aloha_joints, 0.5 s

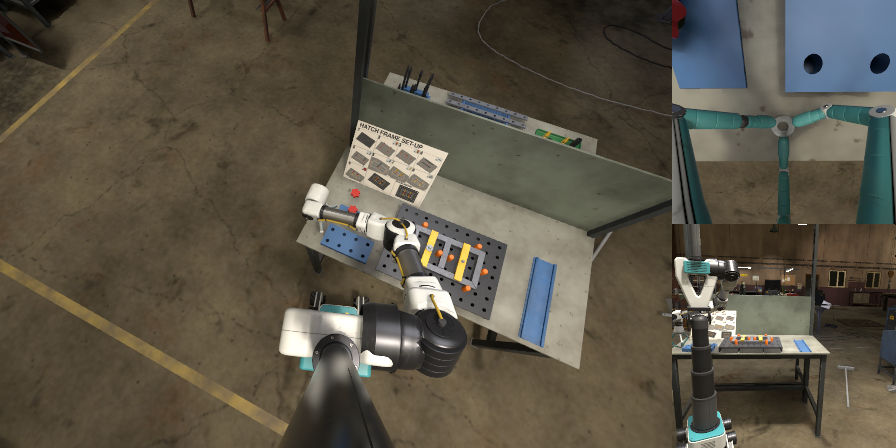R joints 54 1 -94 70 56 -75 -56, 509 128 803, 0 0 -100, -66 76 0, 25, tips 0 -18 166, 17 9 167, -17 9 167. Torso joints 543. Base. Camera 31 3 2042, 36 4 -93, 11 -99 0
[0.936, 0.010, -1.633, 1.223, 0.977, -1.318, -0.972, 0.14, 0.000, -0.018, 0.166, 0.017, 0.009, 0.167, -0.017, 0.009, 0.167, 0.543, 0.000, 0.000, 0.000]

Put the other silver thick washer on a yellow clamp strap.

[0.957, 0.030, -1.615, 1.285, 0.986, -1.360, -0.952, 0.06, 0.000, -0.016, 0.165, 0.012, 0.007, 0.165, -0.013, 0.007, 0.165, 0.543, 0.000, 0.000, 0.000]
